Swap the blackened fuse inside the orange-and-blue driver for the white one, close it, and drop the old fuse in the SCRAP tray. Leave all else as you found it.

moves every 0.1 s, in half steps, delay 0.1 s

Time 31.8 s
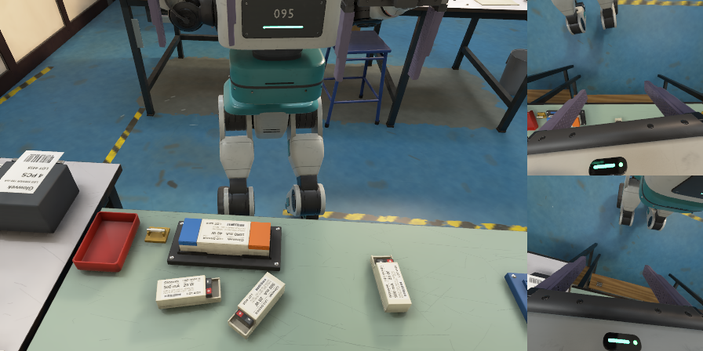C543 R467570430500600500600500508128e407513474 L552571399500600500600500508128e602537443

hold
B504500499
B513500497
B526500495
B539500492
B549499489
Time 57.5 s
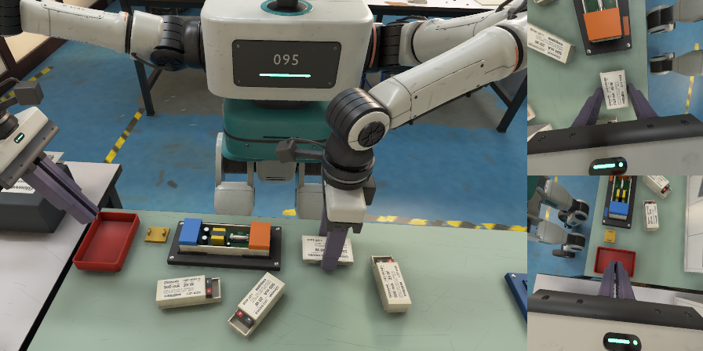C543 R431607345543590497494500400005e380550418 L529623341500600500506500600050e595536371

L500500500500500500490
L500490500500500500490
L500470500500500500490
L496446500
L488430502e488470516
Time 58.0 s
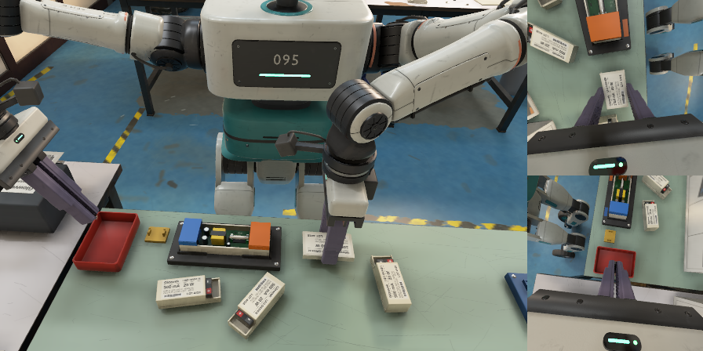C543 R431607345543590498494500400005e380550418 L529617341500600499506501600049e596534372

L461438503e467472506
L426466506502500504500e443486492
L404488506501500506500
L396498505499500507500
L396500505499500507500
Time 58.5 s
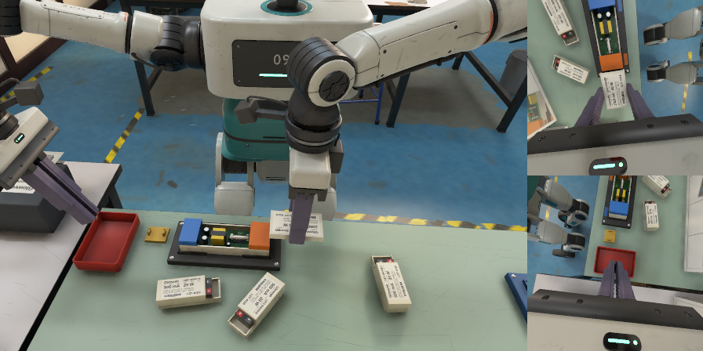C543 R431607345542591498494500400005e380550418 L509608343497600500506500600049e580531371

L401500505499500507500
L412500506499500507500
L426502506499500507500e443506499
L443508503
L464516501
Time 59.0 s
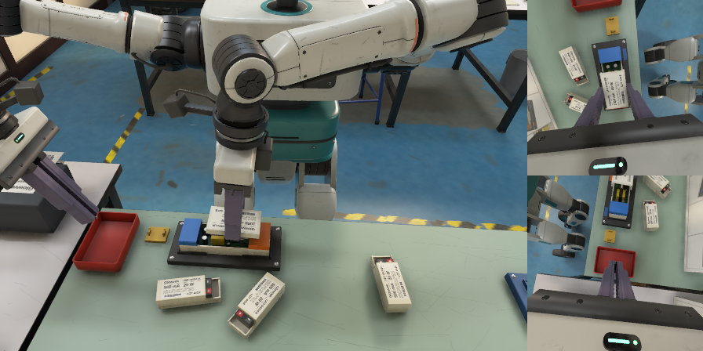C543 R431607345542591497494500400005e380550418 L487609344492600500506500600049e562533369

L482518500
L493510499
hold
hold
L502504499
L502510499501500502500
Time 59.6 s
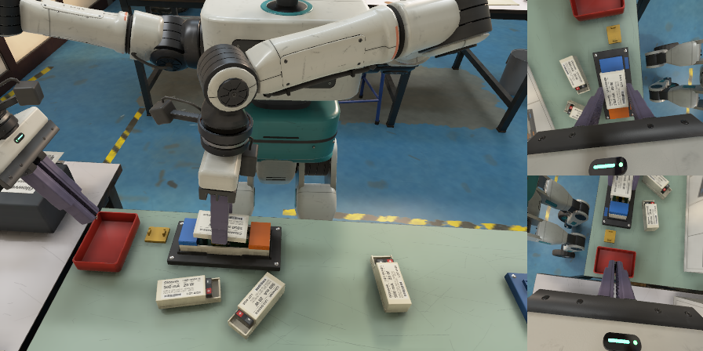C543 R431607345543590497494500400005e380550418 L484611344492600500506501600049e560535369

L500512500
L501510502
L503506501
L506502499
L504502498501500497500
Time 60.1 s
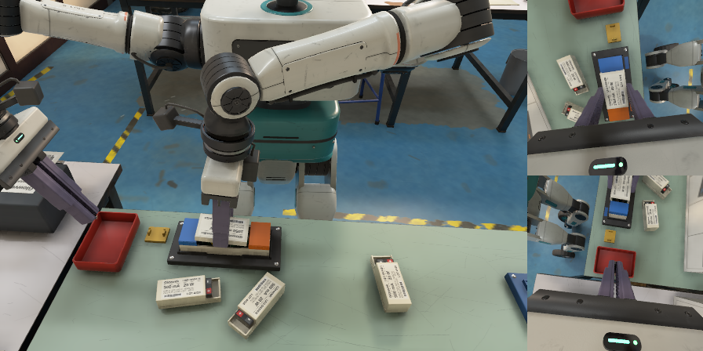C543 R431607345543590497494500400005e380550418 L485614344491600500506500600049e561536368

L500506500500500496500
L498508501500500491500
L500508500498500488500
L498510501499500489500
L500508500499500494500
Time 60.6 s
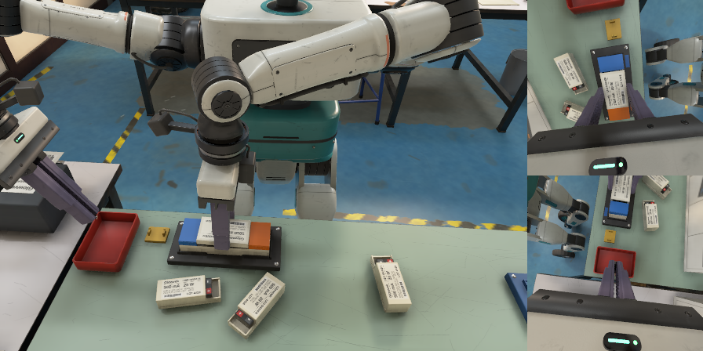C543 R431607345542591498494500400005e380550418 L485616344498600500506500600049e555536369

L500510500
L500512500
L500516500
L500518500
L498518501
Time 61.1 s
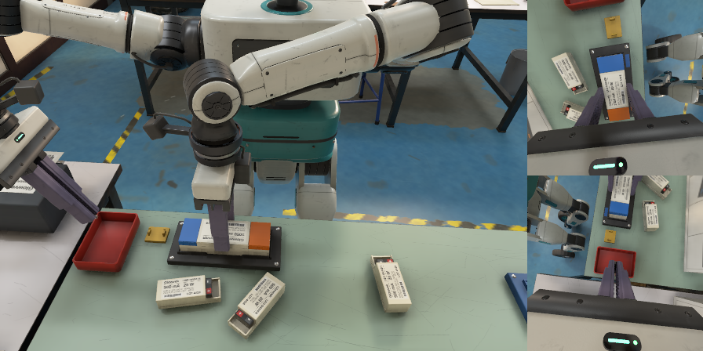C543 R431607345542591497494500400005e380550418 L485616344500600499506501600049e555537369

hold
hold
L500510500
L500504500
L500500500
L500498500
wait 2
L500498500500500500517
hold
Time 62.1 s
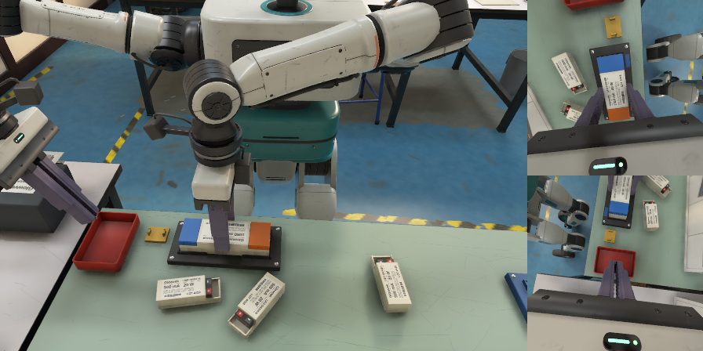C543 R431607345543590498494500400005e380550418 L485616344500600500506500600049e555537369

hold
hold
hold
hold
R504510500 L504484503
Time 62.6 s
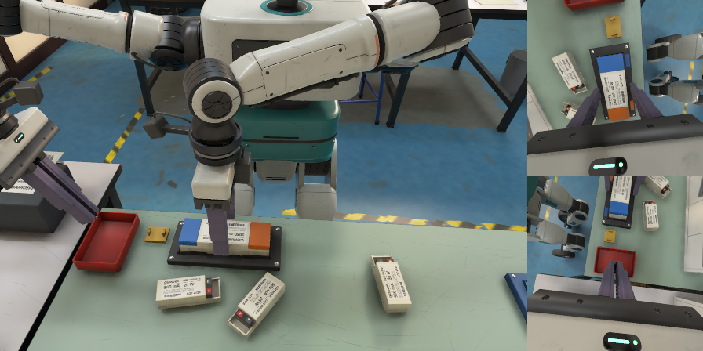C543 R431607345542590497494500400005e380550418 L485616344500600500506500600066e555536369

R514526497 L507458505
R521538498 L517436511
R521542498 L530426518
R515540499 L537430523e538458520
R506538499 L535444522502500499500e534464521
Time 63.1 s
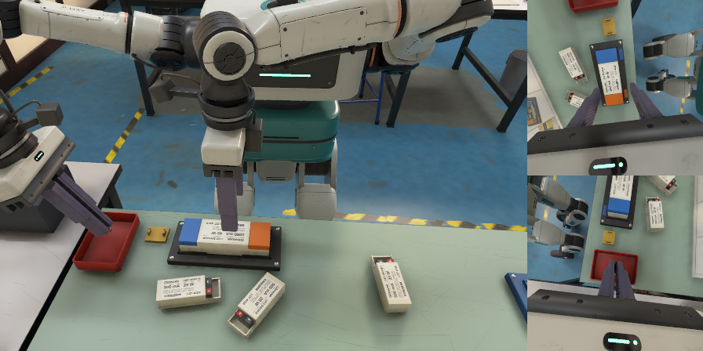C543 R435617344542591498494500400005e380550416 L491600348499600499506501600066e562528373

R502532499 L524464515
R500526500 L510486506
R500516500 L503498501
hold
L500500500
